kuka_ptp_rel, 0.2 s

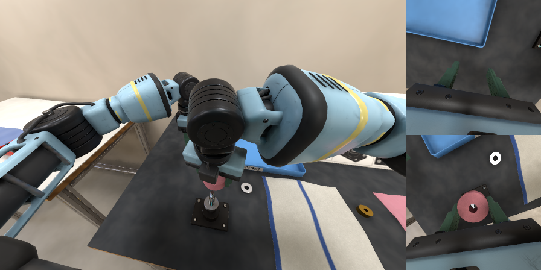R joints 128 9 -83 110 92 -99 111, 400 22 1021, 20 -4 -98, -18 -98 0, 56. L joints 116 23 -80 74 87 -98 -41, 599 138 967, 0 -1 -100, -100 2 0, 59. Torso joints 400. Base. Camera 201 16 1316, 77 14 -63, 18 -98 0

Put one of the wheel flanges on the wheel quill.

R: PTP_REL {A1 -0.99, A2 -0.52, A3 -0.77, A4 2.68, A5 -0.84, A6 0.54, A7 3.12}
R: GRIP(45.7)
L: PTP_REL {A1 0.00, A2 -0.05, A3 -0.01, A4 -0.09, A5 -0.01, A6 0.00, A7 -0.04}
